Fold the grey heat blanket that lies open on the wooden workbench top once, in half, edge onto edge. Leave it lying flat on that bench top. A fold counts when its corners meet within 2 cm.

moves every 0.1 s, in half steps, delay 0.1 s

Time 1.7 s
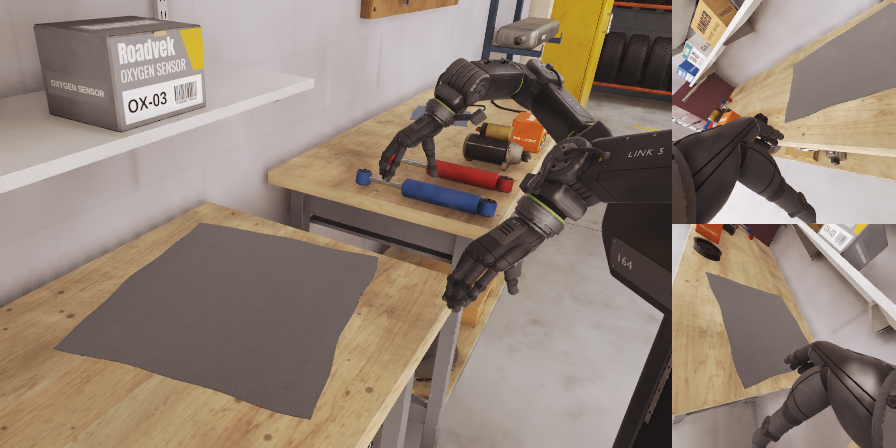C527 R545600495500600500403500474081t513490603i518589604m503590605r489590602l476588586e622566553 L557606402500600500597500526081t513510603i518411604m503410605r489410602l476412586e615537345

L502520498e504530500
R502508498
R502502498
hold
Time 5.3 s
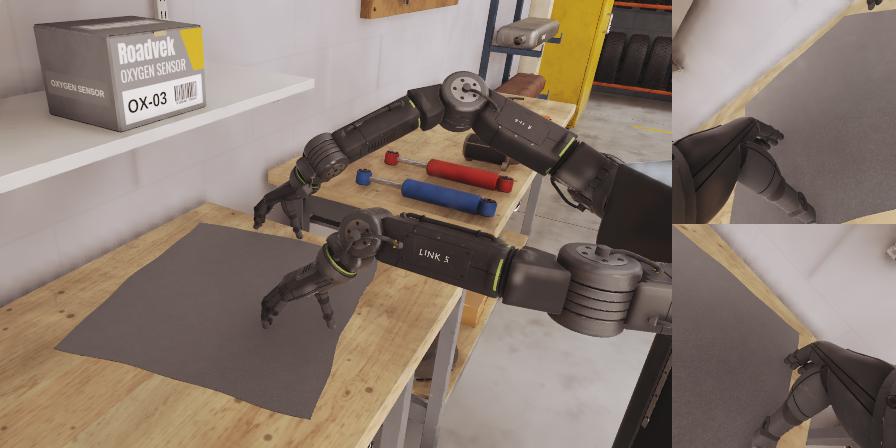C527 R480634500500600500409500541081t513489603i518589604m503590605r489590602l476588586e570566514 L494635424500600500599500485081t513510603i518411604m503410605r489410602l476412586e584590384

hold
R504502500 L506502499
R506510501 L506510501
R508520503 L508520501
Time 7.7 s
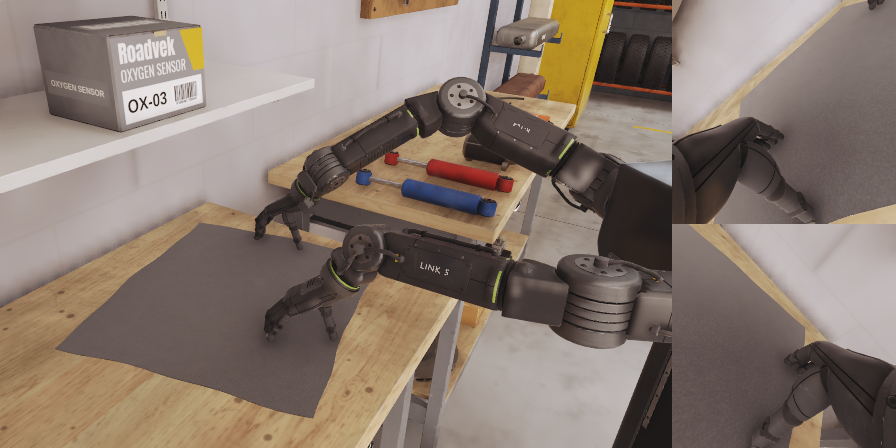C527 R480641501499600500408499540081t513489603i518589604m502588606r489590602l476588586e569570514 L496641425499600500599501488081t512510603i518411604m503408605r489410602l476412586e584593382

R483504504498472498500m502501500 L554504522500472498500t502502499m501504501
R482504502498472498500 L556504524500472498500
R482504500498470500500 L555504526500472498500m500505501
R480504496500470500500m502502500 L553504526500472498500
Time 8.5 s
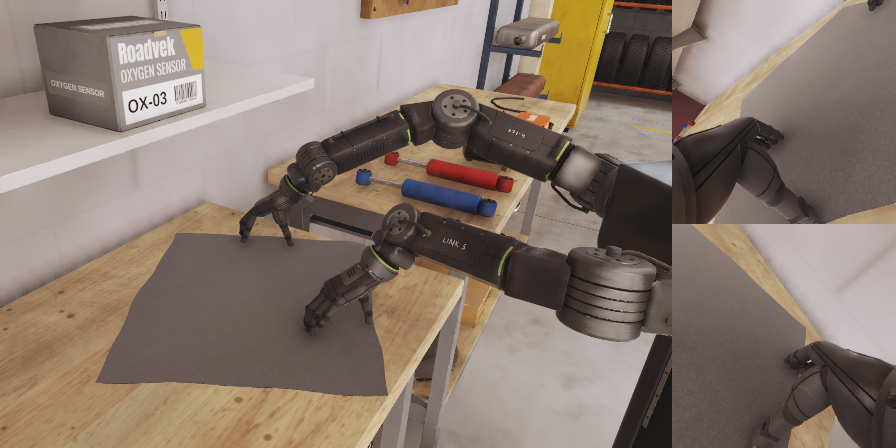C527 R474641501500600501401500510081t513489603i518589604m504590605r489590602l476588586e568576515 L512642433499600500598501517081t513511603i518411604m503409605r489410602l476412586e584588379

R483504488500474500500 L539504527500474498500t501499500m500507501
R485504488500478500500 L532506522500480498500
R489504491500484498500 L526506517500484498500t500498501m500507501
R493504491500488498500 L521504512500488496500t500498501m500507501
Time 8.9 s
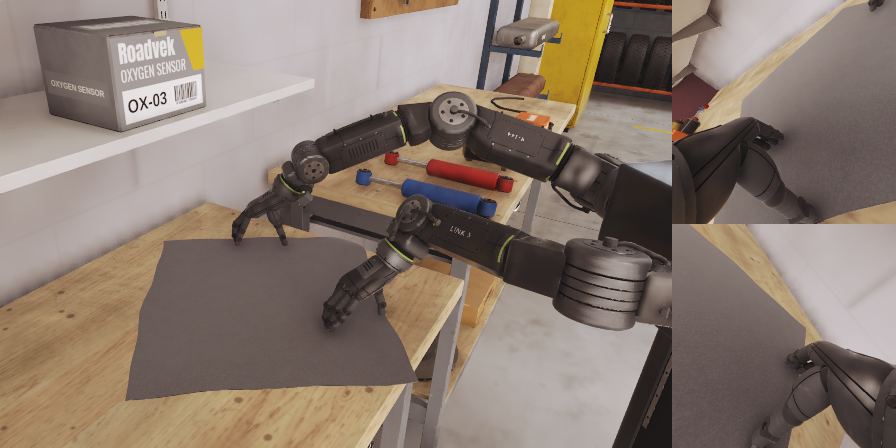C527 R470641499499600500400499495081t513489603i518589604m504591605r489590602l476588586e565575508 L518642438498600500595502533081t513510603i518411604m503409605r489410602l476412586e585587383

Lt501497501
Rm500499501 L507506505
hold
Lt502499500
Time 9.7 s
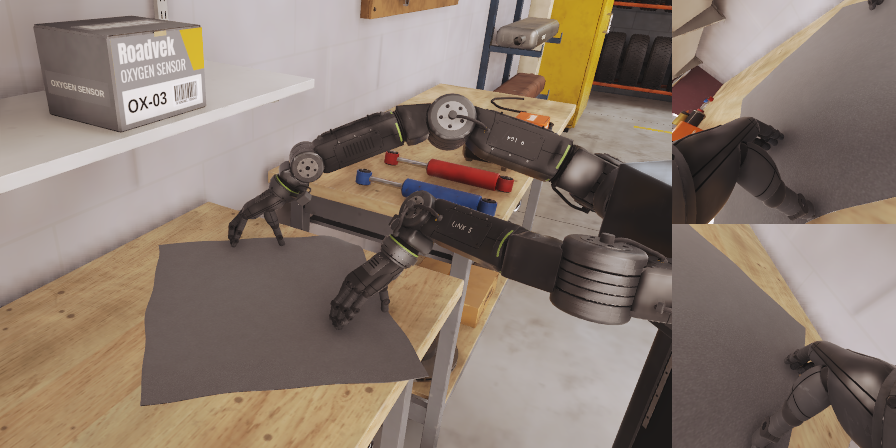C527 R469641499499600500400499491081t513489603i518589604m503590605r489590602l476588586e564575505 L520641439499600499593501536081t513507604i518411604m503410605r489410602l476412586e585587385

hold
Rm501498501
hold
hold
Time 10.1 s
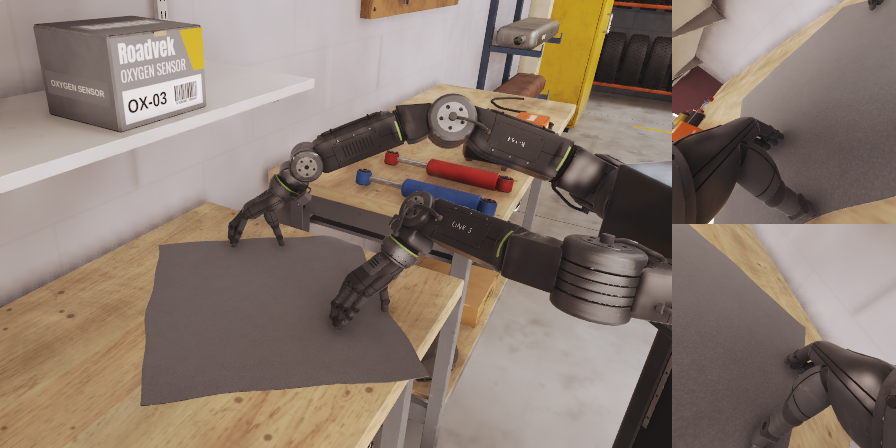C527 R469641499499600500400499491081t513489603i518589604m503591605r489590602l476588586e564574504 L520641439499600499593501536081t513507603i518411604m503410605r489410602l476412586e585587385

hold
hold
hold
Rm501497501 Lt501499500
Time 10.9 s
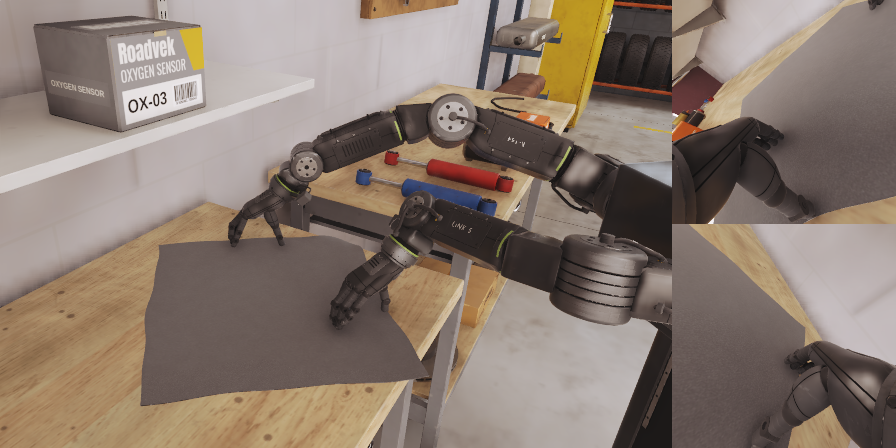C527 R469641499499600500400499491081t513489603i518589604m504590605r489590602l476588586e564574504 L520641439499600499593501536081t513507603i518411604m503411605r489410602l476412586e585587385

hold
Lt500499500
hold
hold
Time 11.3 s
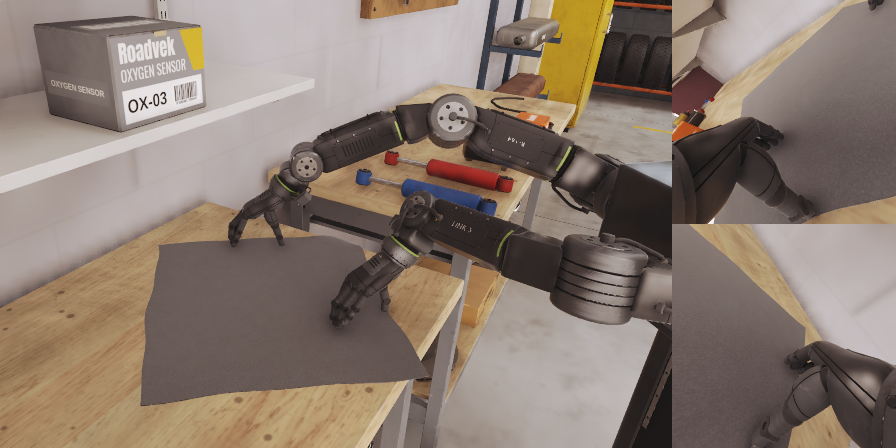C527 R469641499499600500400499491081t513489603i518589604m503590605r489590602l476588586e564574504 L520641439499600499593501537081t514507603i518411604m503410606r489410602l476412586e585587385

Rm501496501
hold
hold
hold
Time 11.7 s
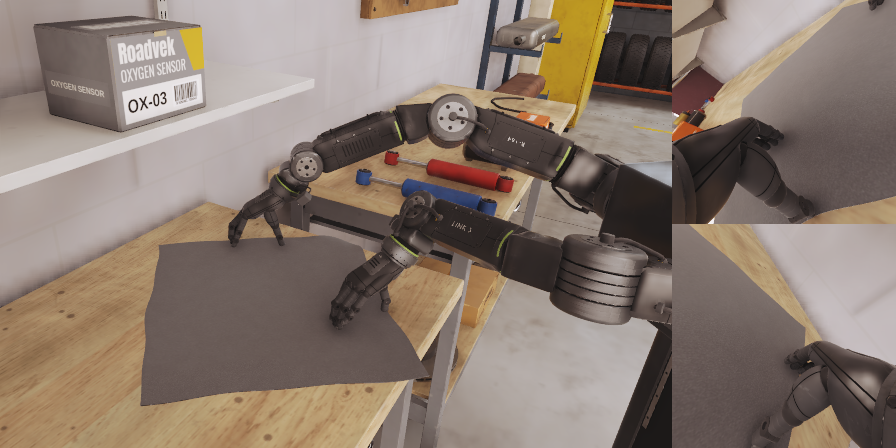C527 R469641499499600500400499491081t513489603i518589604m503590605r489590602l476588586e564574504 L520641439499600499593501537081t514507603i518411604m503410606r489410602l476412586e585587385

Lm501505501
Lt499499501
hold
hold
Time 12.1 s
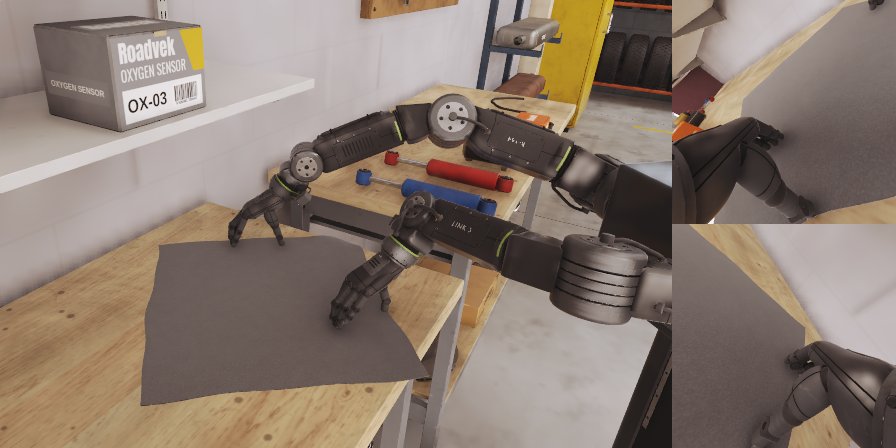C527 R469641499499600500400499491081t513489603i518589604m503590605r489590602l476588586e564574504 L520641439499600499593501537081t513507603i518411604m503411605r489410602l476412586e585587385

Rm500496501
Lt499500499
hold
hold
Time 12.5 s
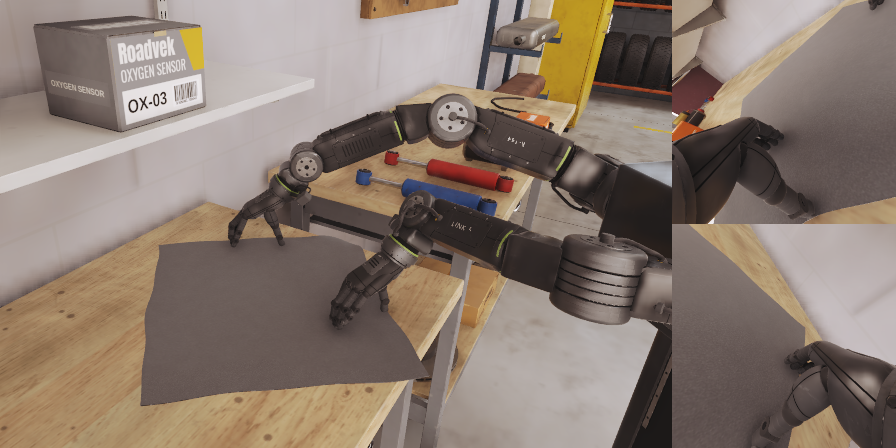C527 R469641499499600500400499491081t513489603i518589604m503590605r489590602l476588586e564574504 L520641439499600499593501537081t513506603i518411604m503410605r489410602l476412586e585587385

Rm501495501 Lt500499501m501505501
Lt500499501
hold
hold
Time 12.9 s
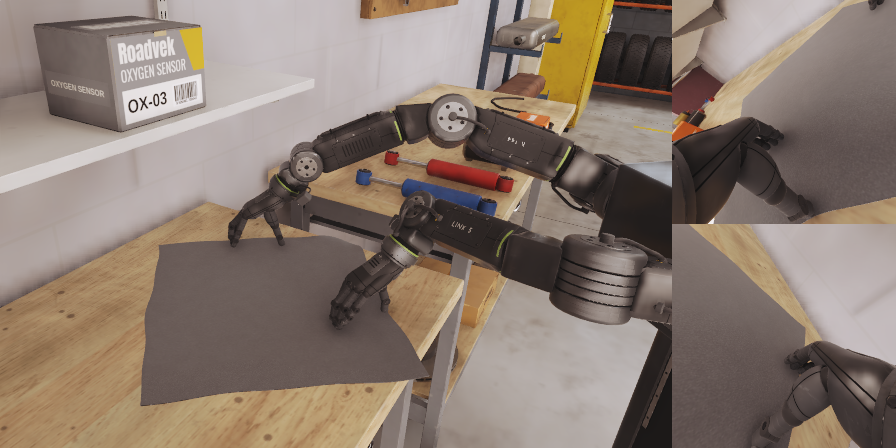C527 R469641499499600500400499491081t513489603i518589604m503590605r489590602l476588586e564574504 L520641439499600499593501537081t513506604i518411604m503410605r489410602l476412586e585587385

hold
Lt500500499
hold
hold
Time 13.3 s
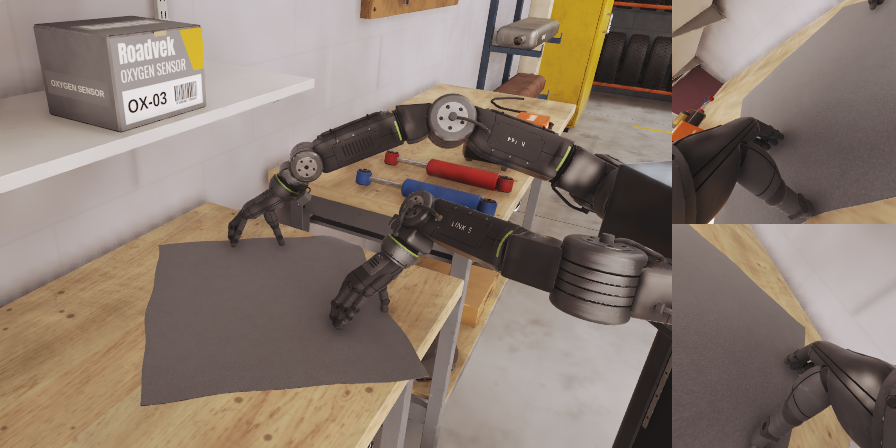C527 R469641499499600500400499491081t513489603i518589604m503590605r489590602l476588586e564574504 L520641439499600499593501537081t513506603i518411604m503410605r489410602l476412586e585587385

Rt500501500 Lt500499501m501505501
hold
hold
Lt501500500
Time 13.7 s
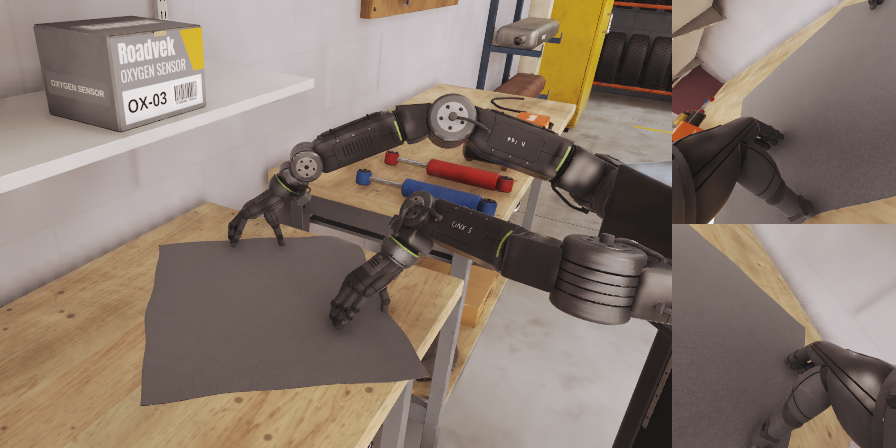C527 R469641499499600500400499491081t513490603i518589604m503590605r489590602l476588586e564574504 L520641439499600499593501537081t513506604i518411604m503410605r489410602l476412586e585587385

hold
hold
Rt500499500
hold
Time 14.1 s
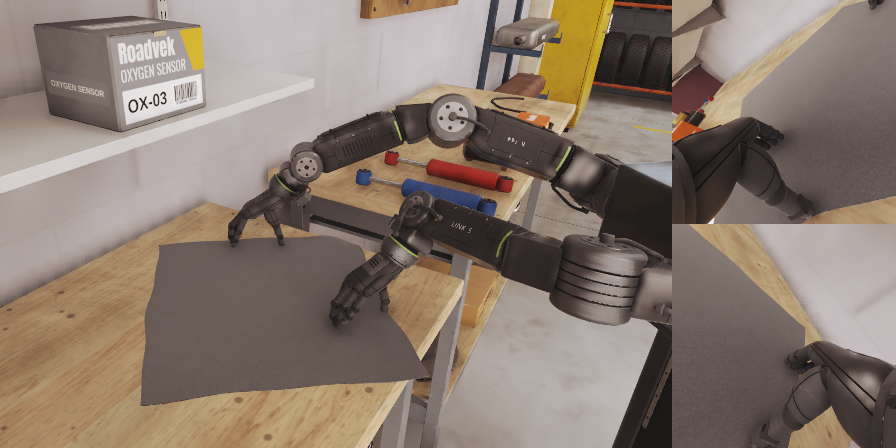C527 R469641499499600500400499491081t513490603i518589604m503590605r489590602l476588586e564574504 L520641439499600499593501537081t513506603i518411604m504410605r489410602l476412586e585587385

hold
Rt500501500
hold
hold
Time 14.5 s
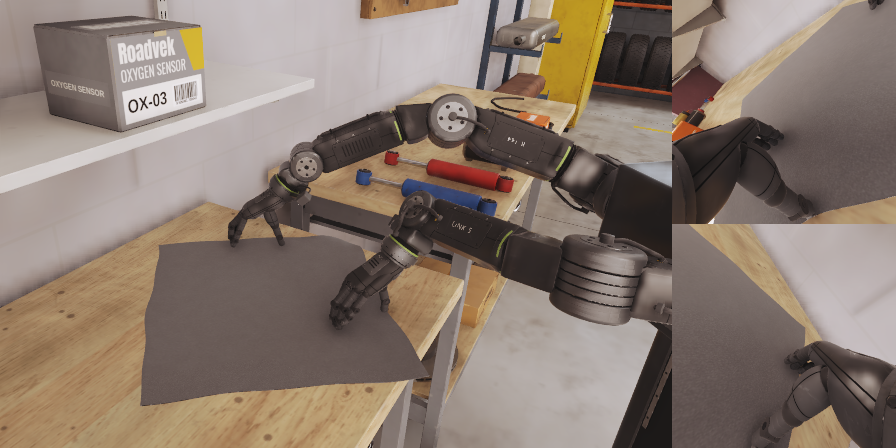C527 R469641499499600500400499491081t513489603i518589604m503590605r489590602l476588586e564574504 L520641439499600499593501537081t513506603i518411604m504410605r489410602l476412586e585587385

hold
hold
hold
hold
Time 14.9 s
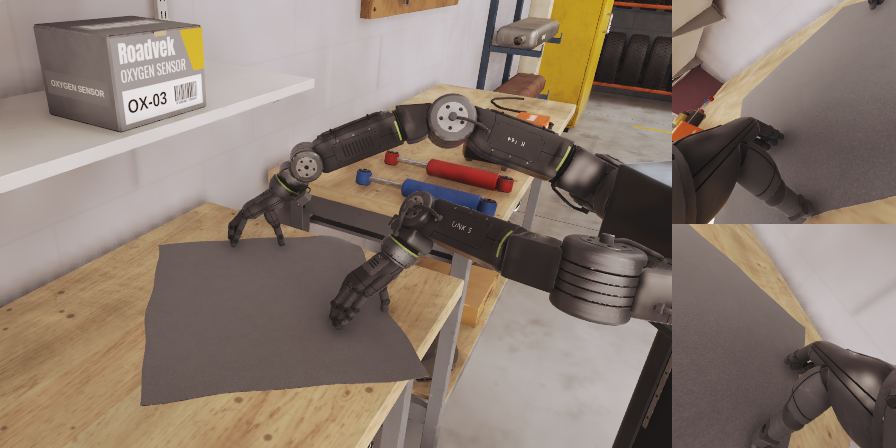C527 R469641499499600500400499491081t513490603i518589604m503590605r489590602l476588586e564574504 L520641439499600499593501537081t513506603i518411604m504410605r489410602l476412586e585587385

hold
Rm500495502
Lm500506501
hold
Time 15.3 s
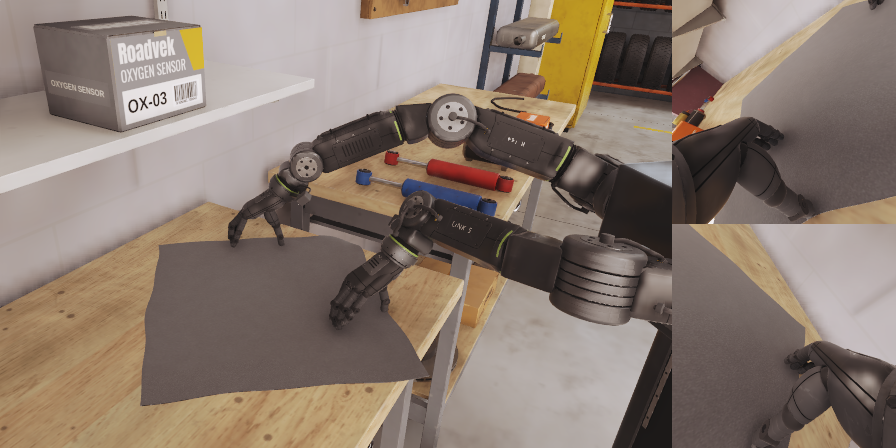C527 R469641499499600500400499491081t513490603i518589604m503590605r489590602l476588586e564574504 L520641439499600499593501537081t513506603i518411604m504410605r489410602l476412586e585587385

R504504498
hold
Rm500495501
hold
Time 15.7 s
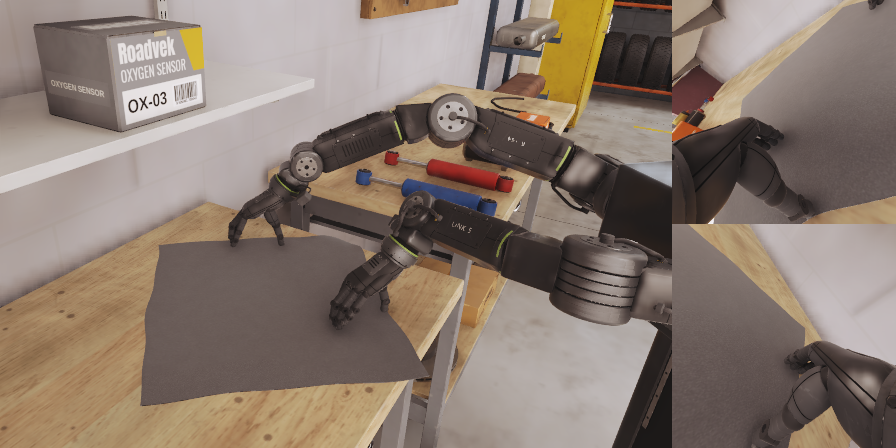C527 R469641499499600500400499491081t513490603i518589604m503590606r489590602l476588586e564574504 L520641439499600499593501536081t513506603i518411604m503410605r489410602l476412586e585587385

Rm501495500 Lm500506502
hold
hold
hold
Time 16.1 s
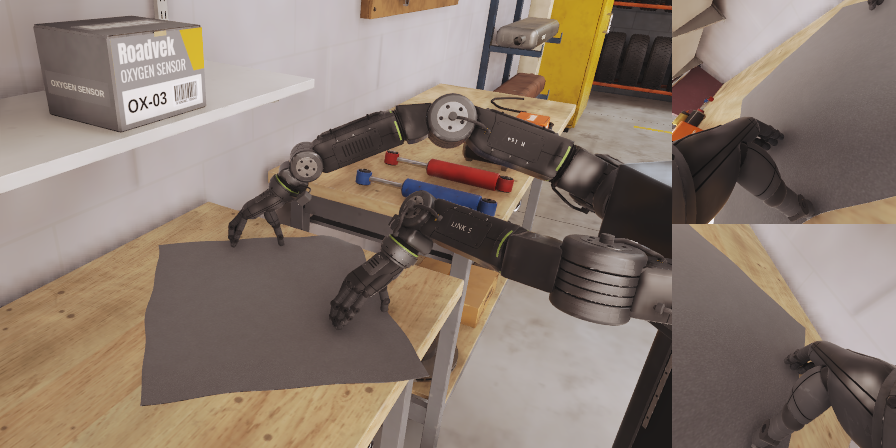C527 R469641499499600500400499491081t513490603i518589604m504589605r489590602l476588586e564574504 L520641439499600499593501536081t513506603i518411604m503410605r489410602l476412586e585587385

hold
Rm500496501 Lm501506501
hold
hold
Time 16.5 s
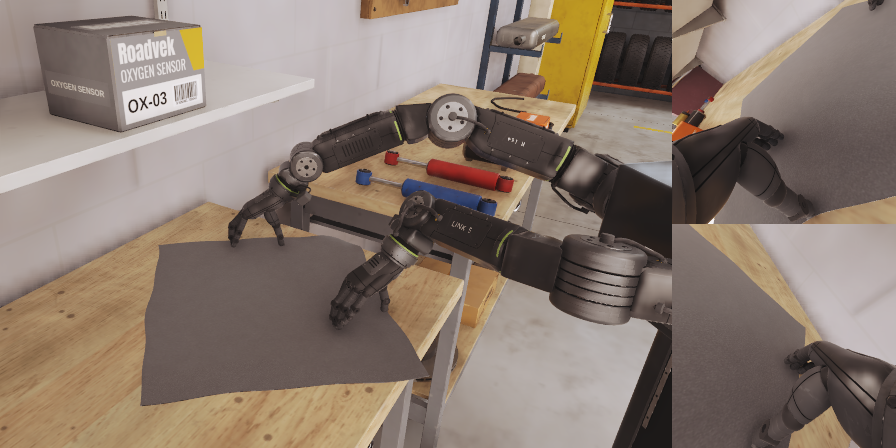C527 R469641499499600500400499491081t513490603i518589604m504589605r489590602l476588586e564574504 L520641439499600499593501536081t513506603i518411604m503410605r489410602l476412586e585587385

hold
hold
hold
Rm500497502
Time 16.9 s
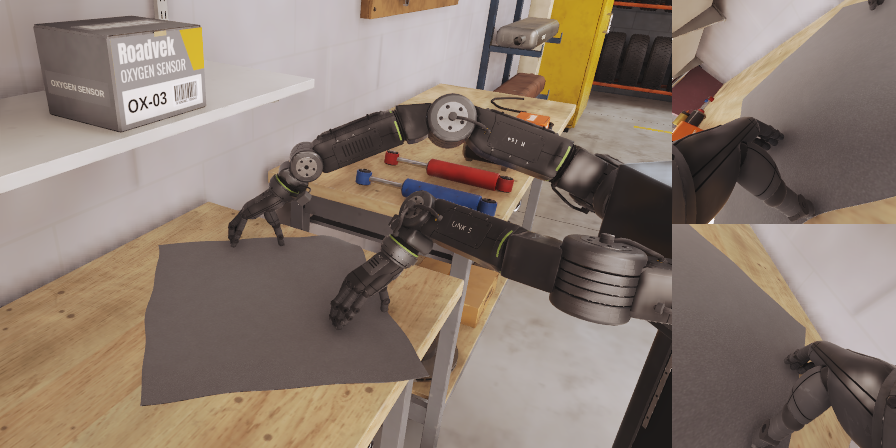C527 R469641499499600500400499491081t513490603i518589604m503589605r489590602l476588586e564574504 L520641439499600499593501537081t513506603i518411604m503410605r489410602l476412586e585587385

hold
hold
hold
hold
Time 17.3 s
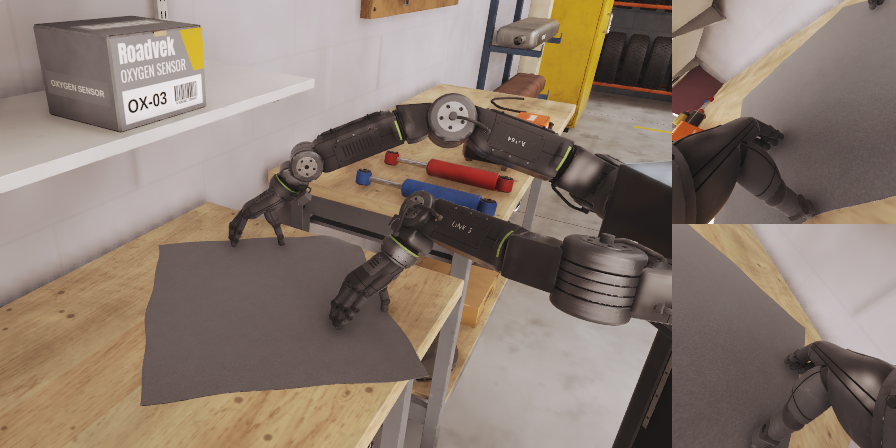C527 R469641499499600500400499491081t513490603i518589604m503589606r489590602l476588586e564574504 L520641439499600499593501537081t513506603i518411604m504410605r489410602l476412586e585587385

Rm500497500
hold
hold
hold
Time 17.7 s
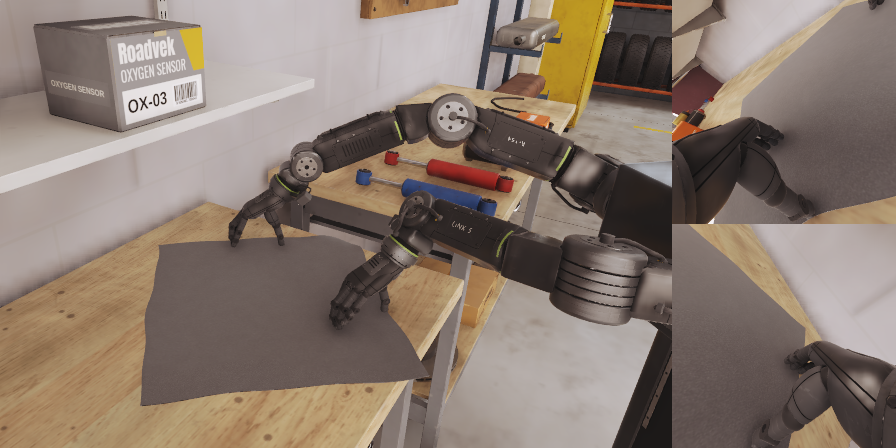C527 R469641499499600500400499491081t513490603i518589604m503589605r489590602l476588586e564574504 L520641439499600499593501537081t513506603i518411604m504410605r489410602l476412586e585587385

hold
hold
hold
Lt500499500
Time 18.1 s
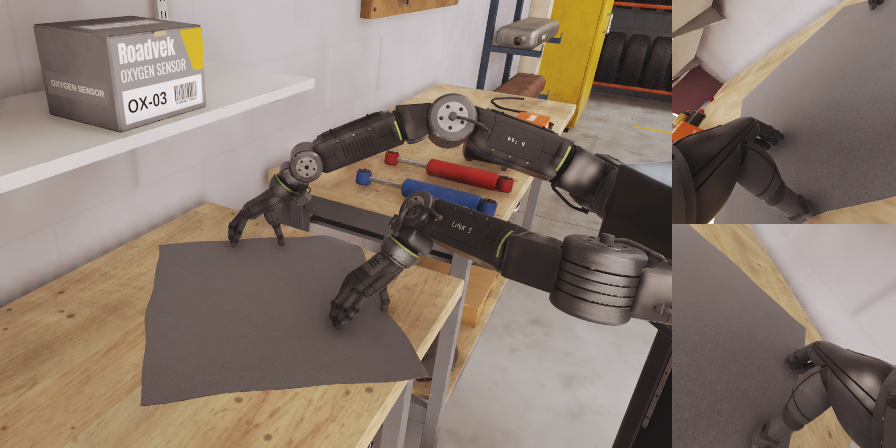C527 R469641499499600500400499491081t513490603i518589604m503589605r489590602l476588586e564574504 L520641439499600499593501537081t513506603i518411604m504410605r489410602l476412586e585587385

Rm500498501
hold
hold
hold
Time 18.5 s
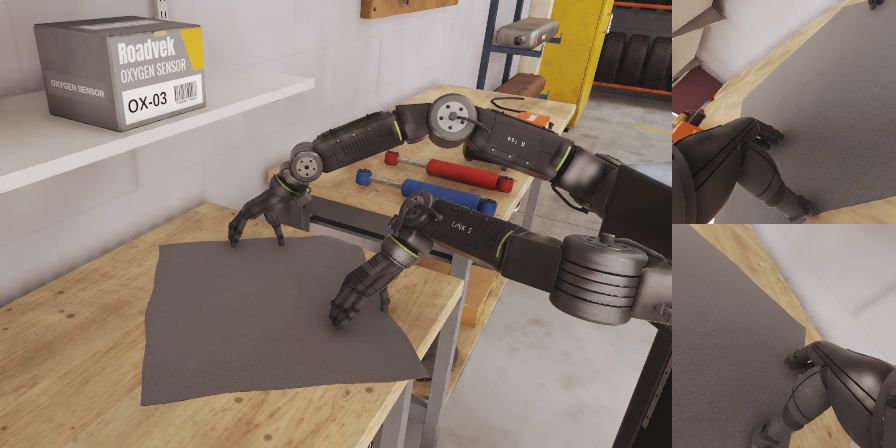C527 R469641499499600500400499491081t513490603i518589604m503590605r489590602l476588586e564574504 L520641439499600499593501537081t513506603i518411604m504410605r489410602l476412586e585587385

hold
hold
hold
Rm501498501 Lm500506502
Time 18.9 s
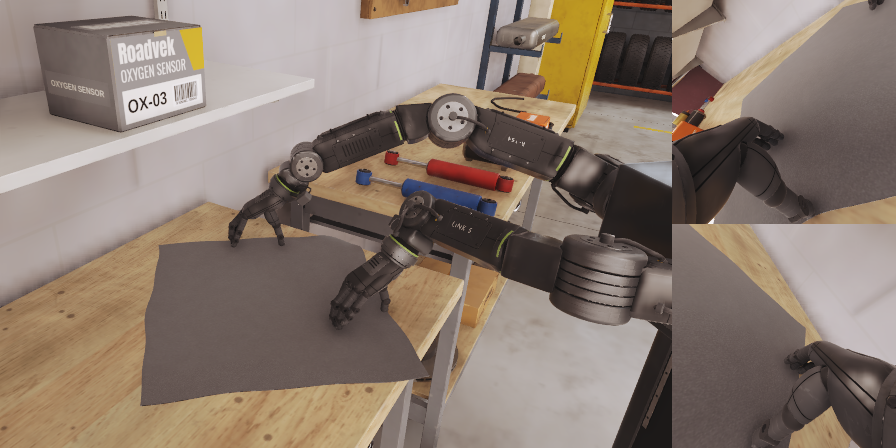C527 R469641499499600500400499491081t513490603i518589604m503590605r489590602l476588586e564574504 L520641439499600499593501537081t513506603i518411604m504410605r489410602l476412586e585587385

hold
hold
Lm500507501
hold
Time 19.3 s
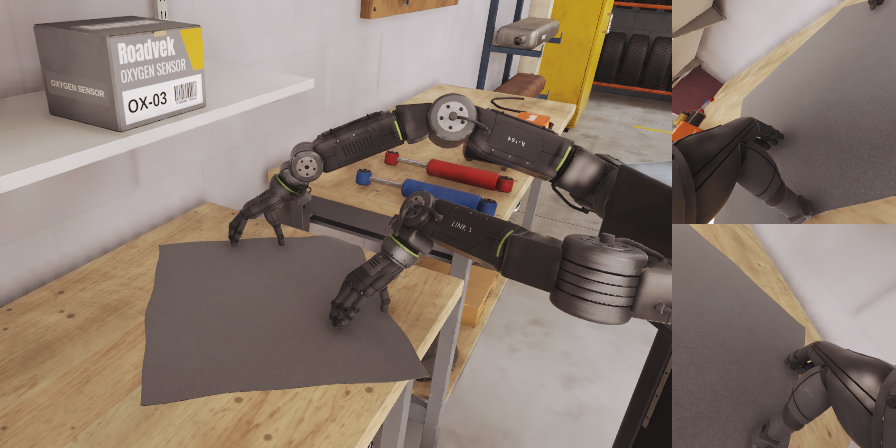C527 R469641499499600500400499491081t513490603i518589604m504590605r489590602l476588586e564574504 L520641439499600499593501537081t513506603i518411604m503410606r489410602l476412586e585587385

L502504498
Rm500498501 L499492494502504498500
L492476485502508498500
L476462463502514498500t500501501
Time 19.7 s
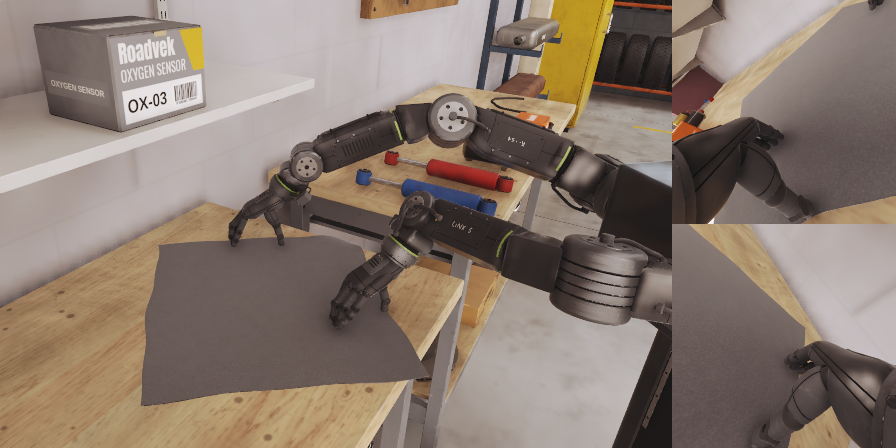C527 R469641499499600500400499491081t513490603i518589604m504589605r489590602l476588586e564574504 L520641439499600500593501536081t513506603i518411604m503412606r489410602l476412586e585587385

L458454441500516498500t500503501m500498500
R504504498 L444458423500518500500t500503500m500495499
Rm499499500 L435468414500516500500t500503499m500495499
L432478408500516500500
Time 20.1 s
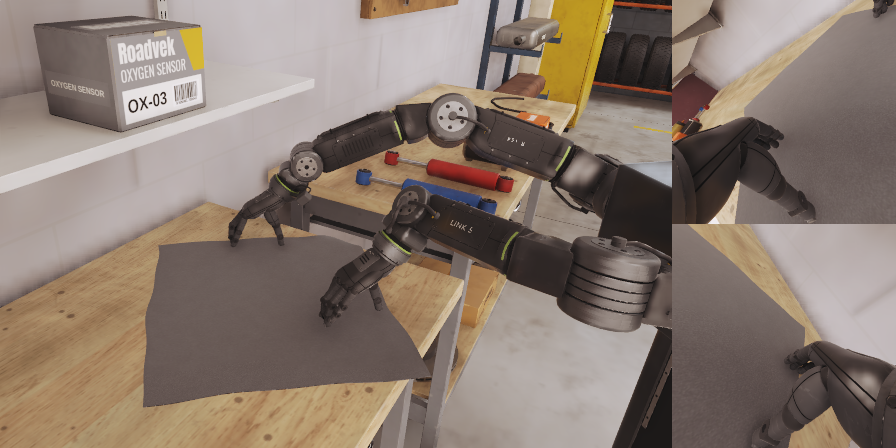C527 R469641499499600500400499491081t513490603i518589604m504589606r489590602l476588586e564574504 L513634430500600500596500527081t513509604i518411604m503413606r489410602l476412586e585585376

L430486408500516500500
L430494406500516500500
L432502408500514502500
L437508414500514502500
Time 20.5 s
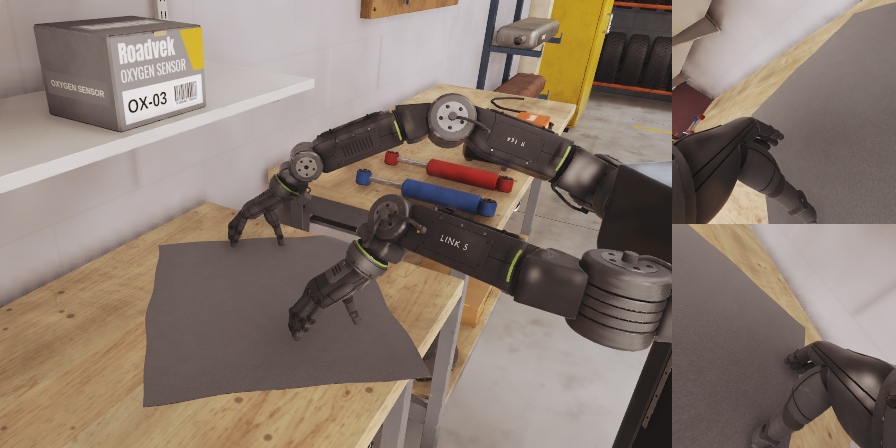C527 R469641499499600500400499491081t513490603i518589604m503589605r489590602l476588586e564574504 L503632417501600500598499519081t513511603i518411604m503411605r489410602l476412586e585586372

L446514425500514502500
Rm500500501 L460520443500514502500
L474522461500514502500
L487518476
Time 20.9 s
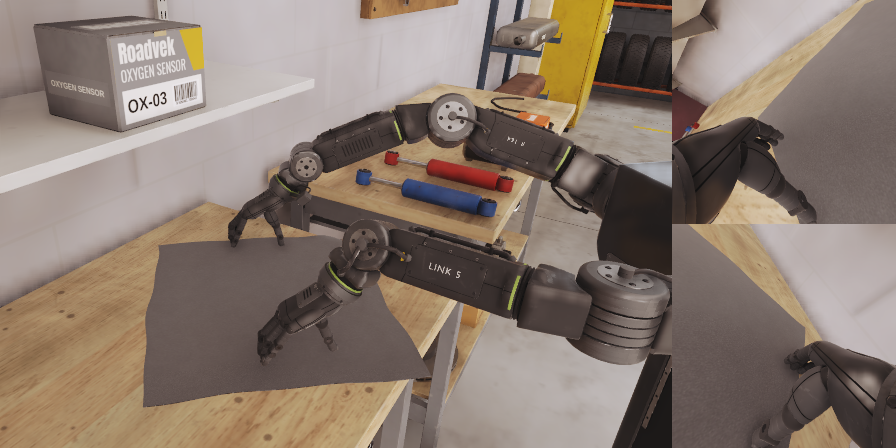C527 R469641499499600500400499491081t513490603i518589604m503589605r489590602l476588586e564574504 L494634404501600500599499511081t513511603i518411604m503411605r489410602l476412586e584590372

hold
hold
hold
hold
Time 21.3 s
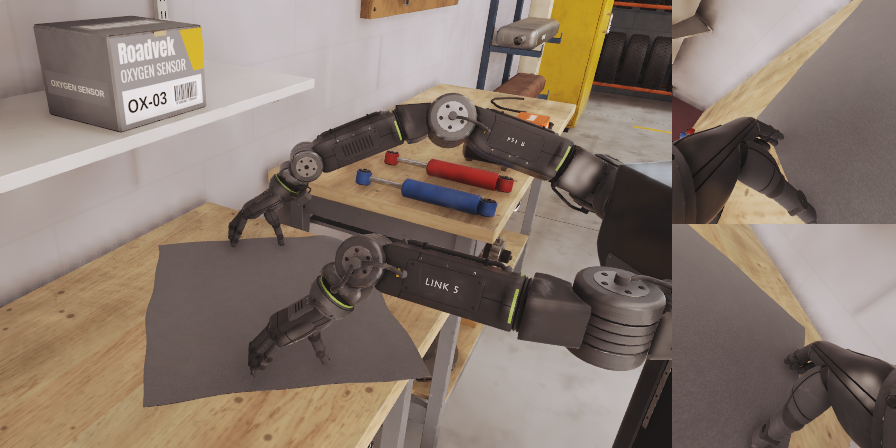C527 R469641499499600500400499491081t513490603i518589604m503589605r489590602l476588586e564574504 L492636401500600500600500507081t513511603i518411604m503411605r489410602l476412586e584592372

hold
Rm500501500
hold
L506498499
